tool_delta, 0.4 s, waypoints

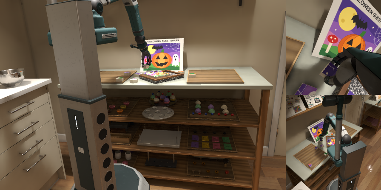R 2 321 1780, -15 99 -3, 62 12 77, 40, tips 15 19 124, 21 74 125, 4 74 125. Base. Camera 402, -2 31 95, 100 6 0

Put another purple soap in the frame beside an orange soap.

R387518484498500518485t501507499i500496499m500497500 B500500500
